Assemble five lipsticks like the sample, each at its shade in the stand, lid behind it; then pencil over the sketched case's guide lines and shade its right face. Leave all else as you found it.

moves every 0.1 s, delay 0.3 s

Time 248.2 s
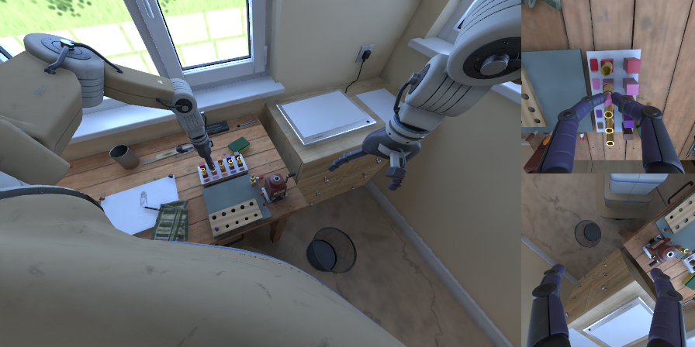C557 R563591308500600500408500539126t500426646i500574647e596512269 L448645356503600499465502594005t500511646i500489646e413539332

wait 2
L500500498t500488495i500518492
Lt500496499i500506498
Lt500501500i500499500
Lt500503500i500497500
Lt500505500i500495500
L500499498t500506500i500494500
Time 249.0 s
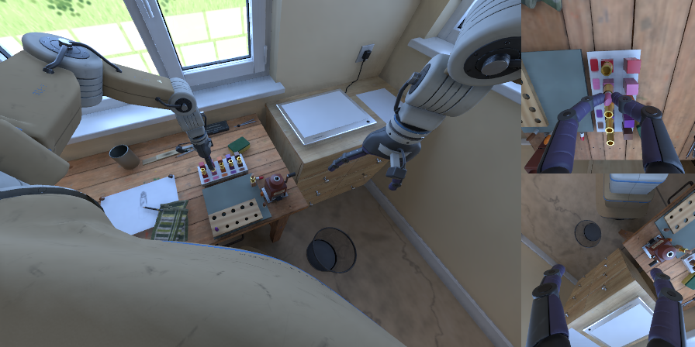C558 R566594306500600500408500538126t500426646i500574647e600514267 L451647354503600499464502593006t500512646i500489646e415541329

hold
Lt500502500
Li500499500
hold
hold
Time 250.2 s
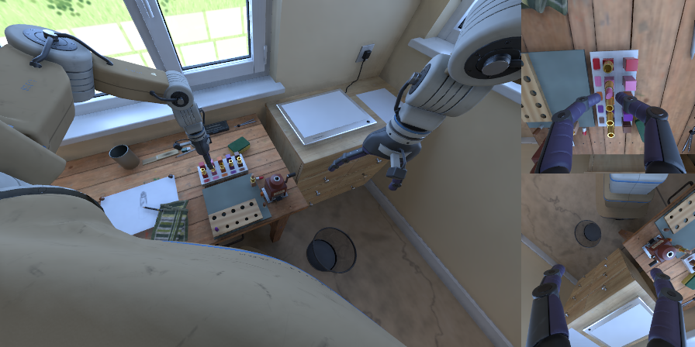C558 R566593306500600500408500538126t500426646i500574647e600514267 L451642353503600499464502593021t500519646i500482646e413538328

L525497475499493500500
L525501474500493501500
L526503473500493501500
L527503473500493500500e524504506
L527502474500493500500
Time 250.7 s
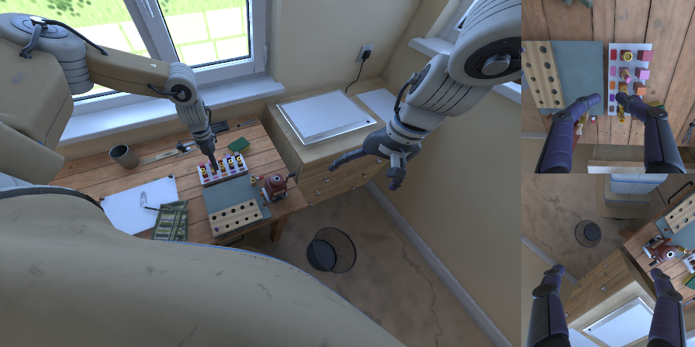C558 R566594306500600500408500538126t500426646i500574647e600514267 L458634346503600499459502591021t500519646i500482646e415535329

L526503473500493501500
L526504474500493501500t500499500i500501500
L528503476500493500500
L529503479500493500500
L532503481500493500500
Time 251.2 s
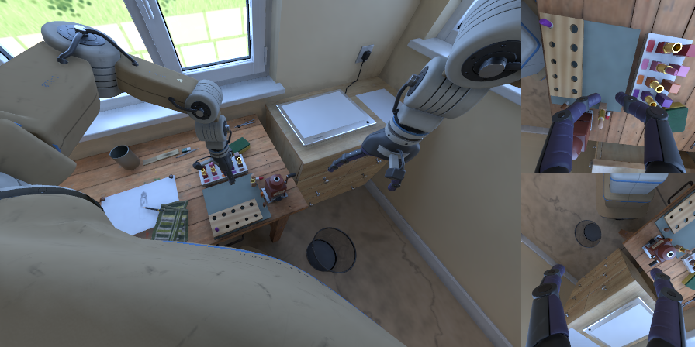C558 R566594306500600500408500538126t500426646i500574647e600514268 L473637331501600499446501584021t500519646i500482646e427539332

L533502484500493500500
L535502485500493500500
L535503486500494500500e538505494
L533507486501496500500
L529510488
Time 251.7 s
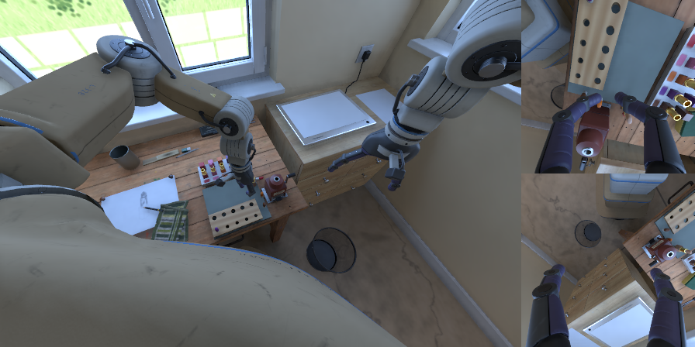C558 R565594306500600500408500538126t500426646i500574647e600514268 L488640322500600500436501577019t500518646i500482646e444544332

L519514492
L506517496
L500515499
L499509499
L499506499
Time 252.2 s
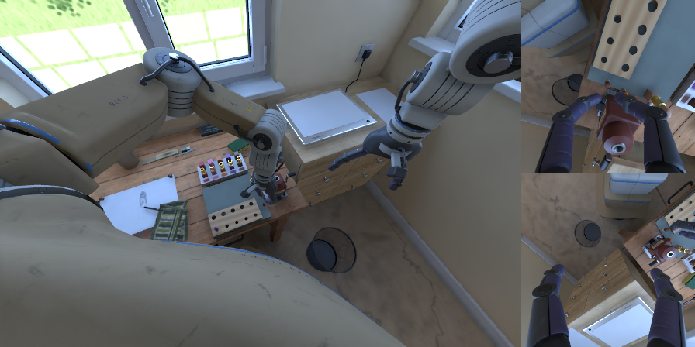C557 R562591307500600500408500539126t500426646i500574647e596511268 L502640317500600500431500573019t500518646i500482646e458545329

L499506499
hold
L500500499
hold
L499499499
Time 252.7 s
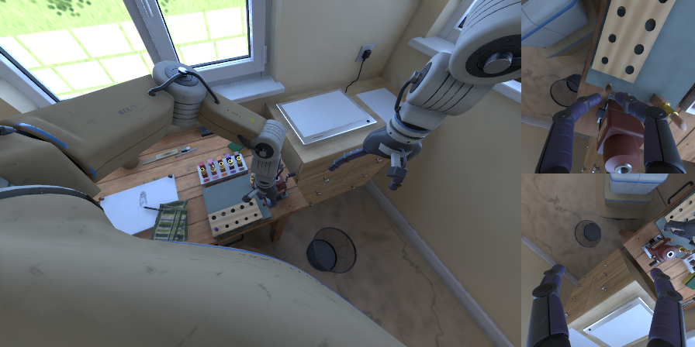C558 R565593306500600500408500538126t500426646i500574647e600513267 L505650315500600500431500572019t500518646i500482646e462551326

L499499499
L499503499
L499506499
L499508499
L499508500
L499507500
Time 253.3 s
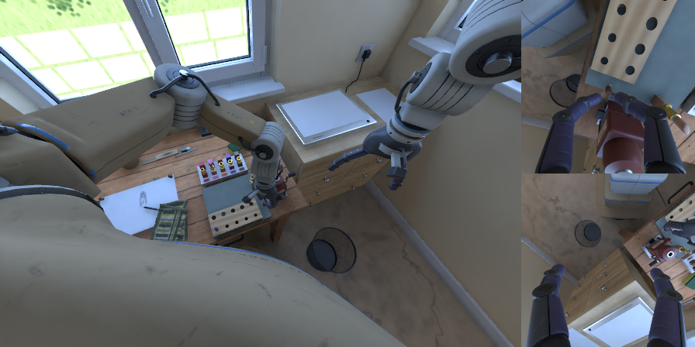C557 R562591307500600500408500539126t500426646i500574647e596511268 L502649316500600500431500573019t500518646i500482646e459550328

L500507499
L500508499500500500500
L499508499
L499504499
hold
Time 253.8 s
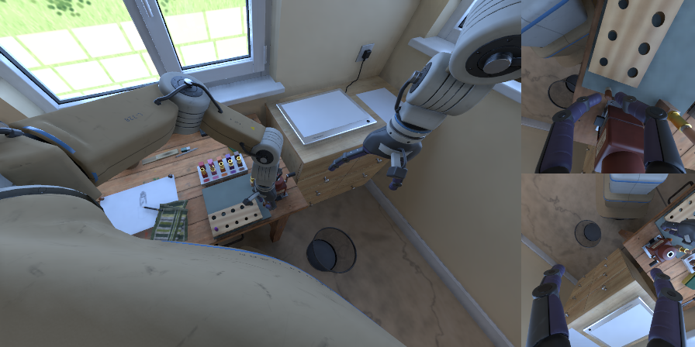C558 R565593306500600500408500538126t500426646i500574647e600513267 L505656315500600500431500572019t500518646i500482646e462555325

hold
Lt500495500i500504500
hold
L499498499t500495500i500504500
Lt500495500i500505500
L500498499t500495500
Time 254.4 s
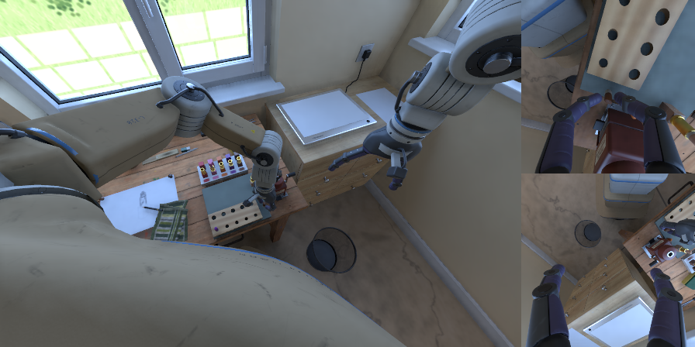C557 R562591307500600500408500539126t500426646i500574647e596511268 L502656316500600500431500573015t500516646i500484646e460555326

Lt500498499i500502499
Lt500496498i500507497
Lt500495497i500509496
Lt500494498
hold
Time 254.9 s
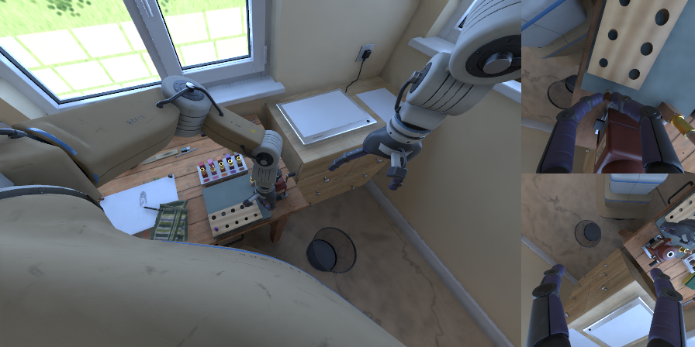C558 R565593306500600500408500538126t500426646i500574647e600513267 L505658315500600500431500572009t500512647i500486647e462557324

hold
hold
hold
L498499500
hold
hold
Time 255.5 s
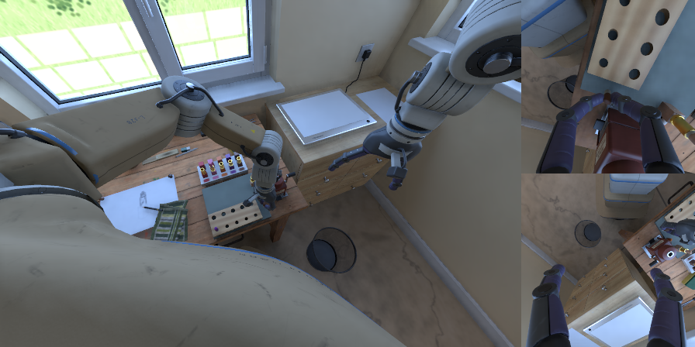C558 R565593306500600500408500538126t500426646i500574647e599513267 L505658315500600500431500572007t500511646i500487646e462557324

hold
L500489499
L500480499
L499476499
L498477500e499483504
L497477502500501500500
